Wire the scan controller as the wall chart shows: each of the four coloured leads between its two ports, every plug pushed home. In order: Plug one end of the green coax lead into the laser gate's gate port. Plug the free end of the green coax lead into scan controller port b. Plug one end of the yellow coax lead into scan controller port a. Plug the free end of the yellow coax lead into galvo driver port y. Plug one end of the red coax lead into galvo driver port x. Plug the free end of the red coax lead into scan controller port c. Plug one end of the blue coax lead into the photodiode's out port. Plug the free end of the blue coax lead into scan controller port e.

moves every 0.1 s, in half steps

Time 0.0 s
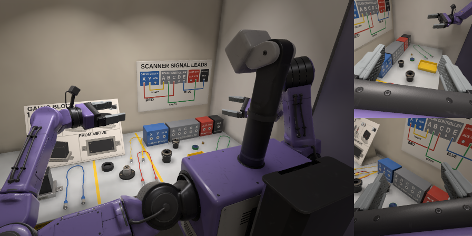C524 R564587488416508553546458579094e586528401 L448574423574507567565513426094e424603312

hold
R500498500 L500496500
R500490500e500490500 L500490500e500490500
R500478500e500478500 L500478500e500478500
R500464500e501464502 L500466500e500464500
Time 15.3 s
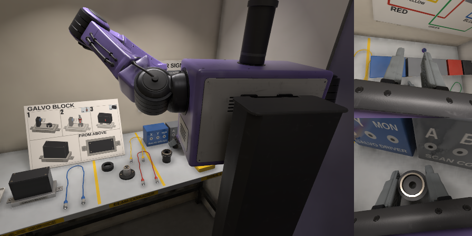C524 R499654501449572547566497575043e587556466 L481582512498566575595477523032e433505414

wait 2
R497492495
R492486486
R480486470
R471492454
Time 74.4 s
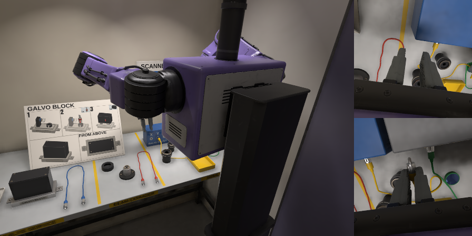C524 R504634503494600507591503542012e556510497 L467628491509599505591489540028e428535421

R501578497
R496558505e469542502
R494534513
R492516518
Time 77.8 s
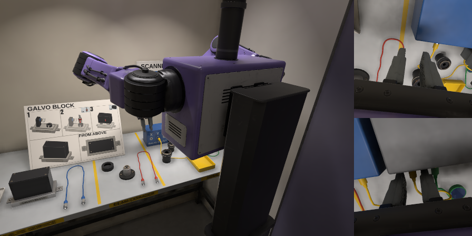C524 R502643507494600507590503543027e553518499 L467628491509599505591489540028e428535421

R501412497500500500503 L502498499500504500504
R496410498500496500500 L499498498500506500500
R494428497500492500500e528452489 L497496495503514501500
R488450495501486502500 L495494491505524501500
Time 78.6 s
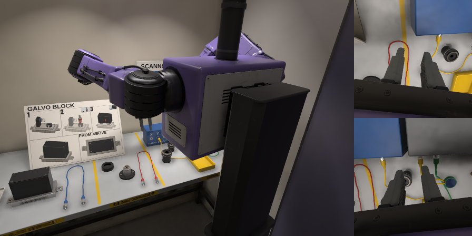C524 R499625505490599507583505555030e561506497 L466627489509599508598489517032e425533418

R479484487503472505500 L491484484510548506500
R477486488504472507500 L491484484510550506500
R476484486504472507500 L491484484510550506500
R476484486504470507500 L491484484510550506500e488476479
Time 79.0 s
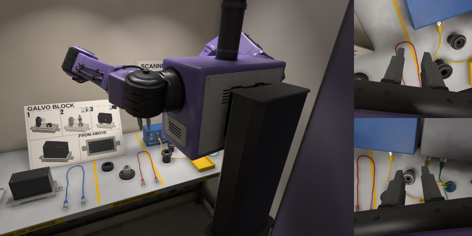C524 R496622503485599507574506567030e561506497 L464624486509599512599492489032e422531414

R476482486504470507500 L491484484511548507500e487478477
R477484488504470507500 L493484483511548507500e486480476
R477484488505472509500 L493484483511548507500e486484476
R477484488505472509500 L493484483511548507500
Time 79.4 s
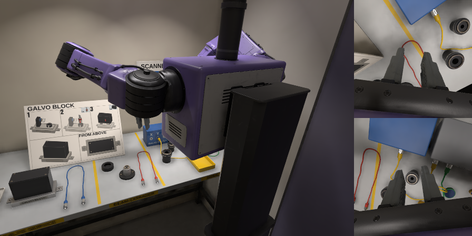C524 R493620501481598506563507578030e562506497 L463622483509598515594497466032e420527411

R477484488507472508500 L491484484511550507500
R477484488507472508500 L490484483510550510500
R477484488507472508500 L493486483510550510500
R477484488507472508500 L491486484510548510500
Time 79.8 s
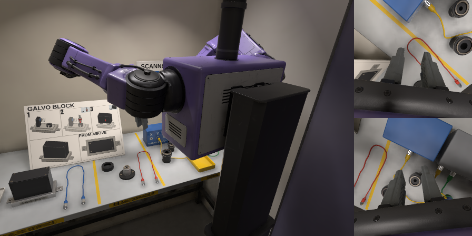C524 R489617499475597506548506588030e563505497 L461619480509598519579505439032e418525407

R477484488507472508500 L494486485510548510500
R477484488508472507500 L492486486510548510500
R477484488508472507500 L492484486510548510500
R477484488508472507500 L493486483510546510500
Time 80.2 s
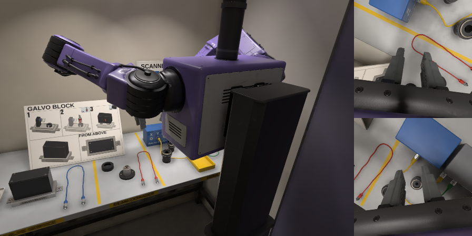C524 R485615497471596506535505593030e563505497 L459617478509597522562512422032e417523403

R480484489507474508500 L492486486510542510500
R482486489506478506500 L495488487509538511500
R487490494505482504500 L495492491505530509500
R490492494504488502500 L496494493504522507500
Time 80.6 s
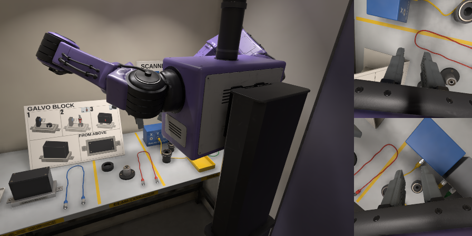C524 R482613495467594506521502598030e563505497 L458615475509596526539520410032e415521399

R494496497504492502500 L498496497
hold
hold
hold
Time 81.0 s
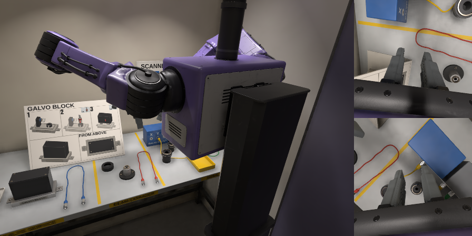C524 R481612495466594506517500599030e563505497 L457615475509596526534522409032e415520399

hold
R499500498500498500500 L501502495500506500500
R500502496500494500500 L502504487499510503500
R501504490501488497500 L505510476497522506500
R503506485502482496500 L506516467493530508500
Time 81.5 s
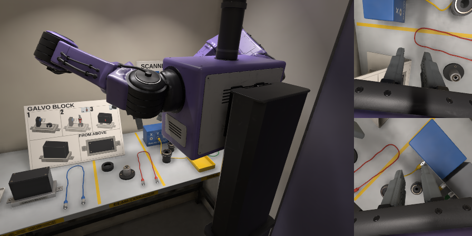C524 R481612494466594505515500599030e563505497 L457615473509596525530522407032e415520398

R504506479504476495500 L508520458492540509500
R503508477504474495500 L510524453490544510500
R505510476504472495500 L511524450490548510500
R504510475503470494500 L511526447490548510500
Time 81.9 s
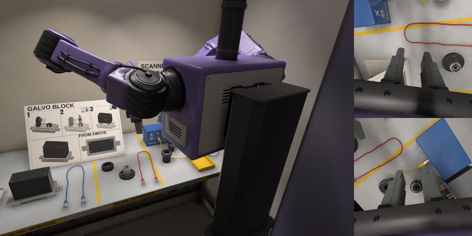C524 R482614491468595503501497600030e562506498 L458619466508598519506518402032e415519398

R504510475504470495500 L511526447492548509500
R504508475504470495500 L512526449491548508500
R504508475502470496500 L512526449491550508500
R504508475502470496500 L511526447490550506500
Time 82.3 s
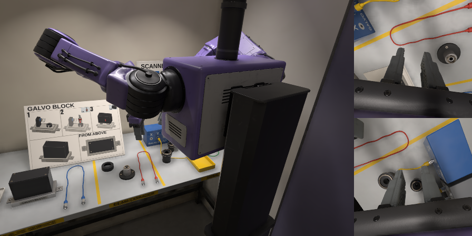C524 R483615487470595500484495599030e562508498 L460623458508599512479513403032e415519398

R505510476502470496500 L510524446490550506500
R505510476502470496500e493506500 L509524447489550504500
R505510476502470496500 L510522448489548504500
R504508475502470496500 L511522447490548503500
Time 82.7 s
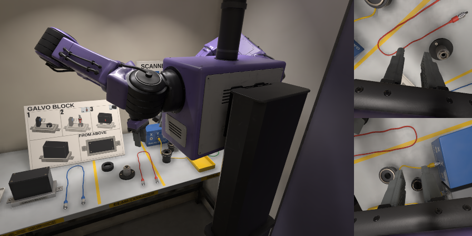C524 R483617484472596496468495595030e561509499 L461627450507600504453507412032e416518399

R504508475502470496500 L511522447490548503500
R505508476501470497500 L512522449489550501500
R505508476502470499500 L510522448488550500500
R503506477502470499500 L511522450490550499500
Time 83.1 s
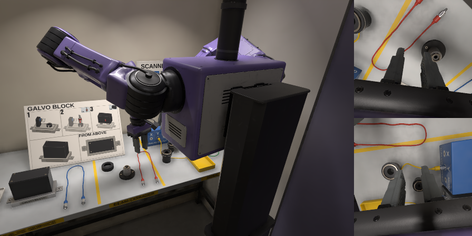C524 R484618480475597493452494588030e560511499 L462630442506600497431502428032e417518400

R505508476502470499500 L510524448489550497500
R504508475501470497500 L512524449489550497500
R505508476499472498500 L512524449489548497500
R505508476500472500500 L511524450491546496500
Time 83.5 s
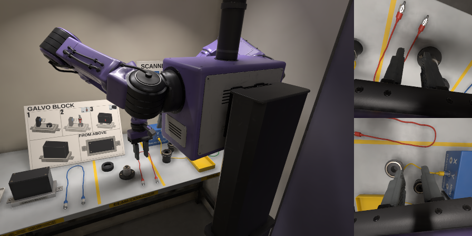C524 R485619476477597490439494579030e559513500 L464634434505599489414499450032e418519403

R504506479500474500500 L509520456491542496500
R505506481500478500500 L506518462491536496500
R503504485500484500500 L505512472494526497500
R501502490500490500500 L503508482496516498500
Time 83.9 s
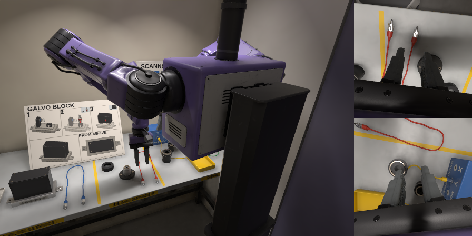C524 R485620473479597487429494570030e559514500 L465637428505599484405499469032e419519405

hold
L502502496500504500500
hold
hold
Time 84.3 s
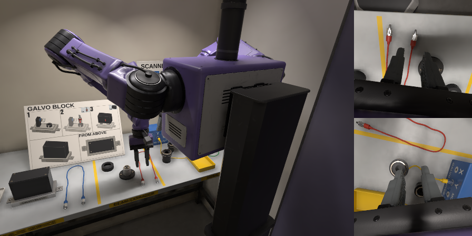C524 R485620473479597486427494568030e559515500 L465638427505598483404500473032e419520405

hold
L501512497503500501500
L500528493505502501500
L500554488511502503500
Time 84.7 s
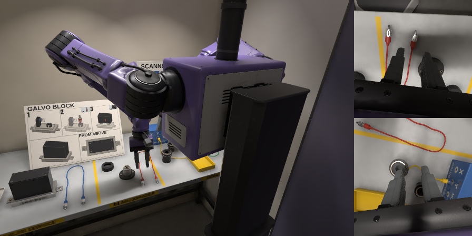C524 R485620473479597486427494569030e559515500 L465640427504599485404500473032e419520406

L504574486516504504500
L504584486516502504500
L505580488
L501562495507500500500
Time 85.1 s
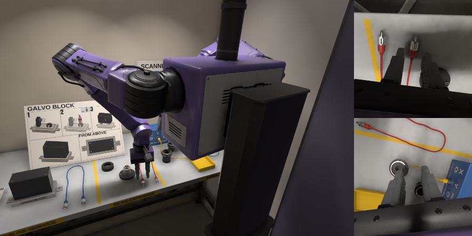C524 R485620473479597486427494569030e559515500 L466653425502600492403500474032e419529410

L499544498
L498528501
L498518501
L500510500
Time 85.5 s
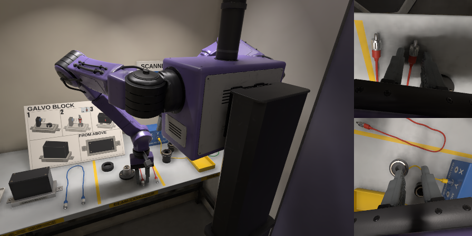C524 R485620473479597486427494569030e559515500 L466658425502600493403500474032e420534411

L501506502
hold
hold
hold
L500500500500500500468
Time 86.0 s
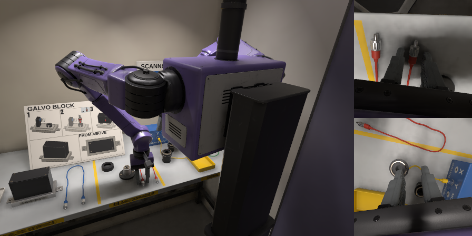C524 R485620473479597486427494569030e559515500 L466658425502600493403500474032e420535411

hold
hold
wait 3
L500488500
L500470500
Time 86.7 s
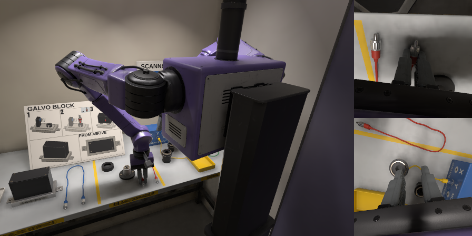C524 R485620473479597486427494569030e559515500 L466658425502600493403500474012e420535411

L500442500
R500500500500498500500 L501418502
R500502496500496500500 L499410503e491424464
R500504488502492499500 L498414504501498497500
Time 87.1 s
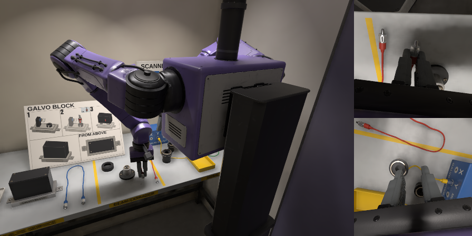C524 R485620473479597486427494568030e559515500 L466647425502600493403500474012e419525408

R500510475503484498500 L492436502503492494500
R499514462506474499500 L488458502506488490500
R497520446505464497500 L480480502506482487500
R496526436505458497500 L476494502507480484500
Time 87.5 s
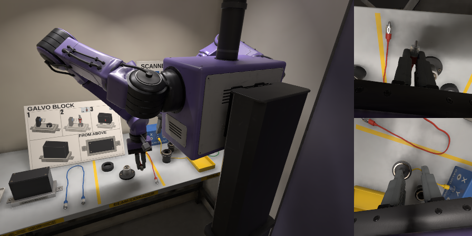C524 R485622468482597486419493559030e555515499 L464639426506600496405505469012e416519399

R497528430505454497500 L473500501508476482500
R499528429505452497500e442510471 L474502503507476480500
R500528428505450497500e444512470 L474502503507476480500
R500528428505450497500 L474502503507478480500
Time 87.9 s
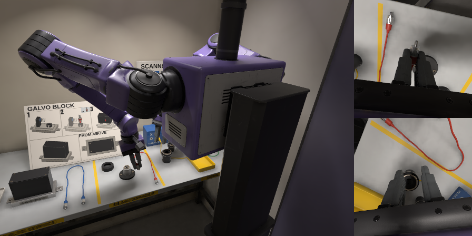C524 R485627457487598485407493536030e546517495 L460639426517599501411516458012e411521388

R498528428503450498500 L474502503507478480500
R498526428503452498500 L474502503507478480500
R500526428501452497500 L472502504506476478500
R500524431501452497500 L474500503504476479500
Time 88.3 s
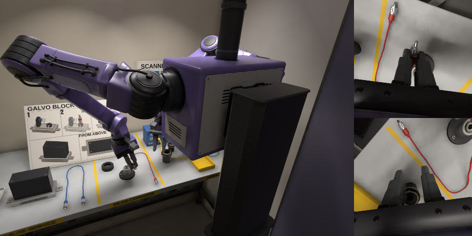C524 R484631446493599484401494509030e538521491 L456640426527596508419527448012e409524376

R499526434501452497500 L472500504504478479500
R497526435501454497500 L475500505502480480500
R497524442499460498500 L479502503502482480500
R497520451499466498500 L482502501502484483500
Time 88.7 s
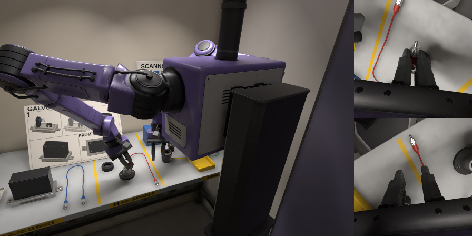C524 R484635437498599484401496486030e531526486 L452640427536592512428536440012e408528366

R498514464499474498500 L487500501502488487500
R500508477499482498500 L491500500
R499504487 L496500500
hold
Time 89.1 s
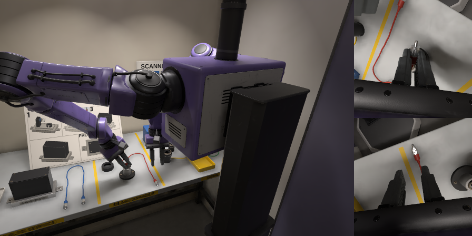C524 R483637431502599483404497471030e528529483 L450640427541590516435541436012e408531362

hold
hold
hold
hold
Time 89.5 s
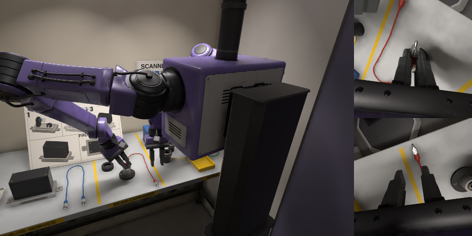C524 R483637430502598483404497471030e528529483 L450640427541590516435541436012e408531362

hold
hold
hold
hold
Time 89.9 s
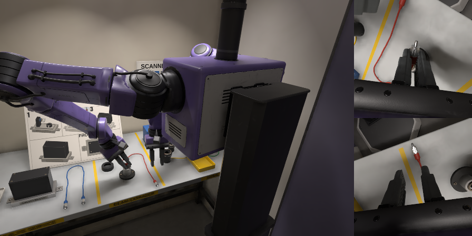C524 R483637430502598483404497471030e528529483 L450640427541590516435541436012e408531362

hold
hold
hold
R501504497499496503496
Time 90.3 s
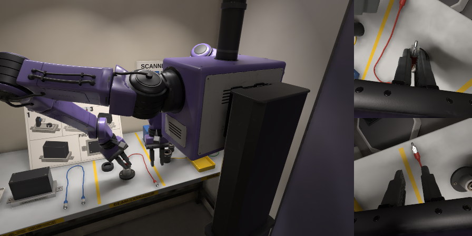C524 R483637430502598483404497471030e528529483 L450640427541590516435541436012e408531362

R499510494499492503500
R498520485499484505500
R495528480497478506500
R495536475496472509500e491544496
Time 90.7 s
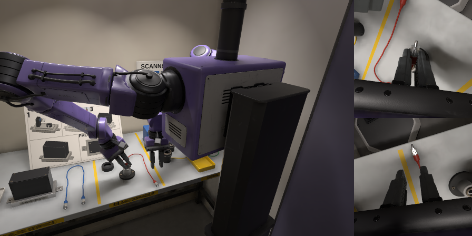C524 R483640429501598482407494465026e527531482 L450640427541590516435541436012e408531362

R495542475496472509500e495548499
R496548481498478508500e496558500
R498554488499484505500e500564500
R498548492
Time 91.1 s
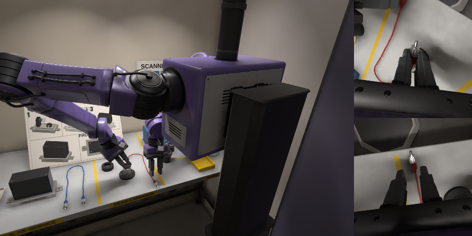C524 R482646426499598481412490453026e526540482 L450640427541590516435541436012e408531362

R498538497
hold
hold
hold
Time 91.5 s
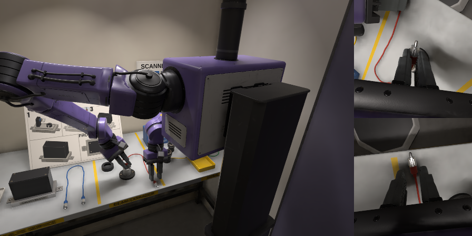C524 R482652425499598480413490451026e526545481 L450640427541590516435541436012e408531362

hold
hold
R500508496500498500500
R501514490e501522497
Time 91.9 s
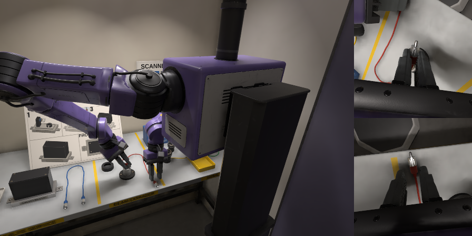C524 R482652425499598480413489451026e526545481 L450640427541590516435541436012e408531362

R500520488500496500500e499532494
R500520491e504530500
R500518496e504528500
R501514497e505526501
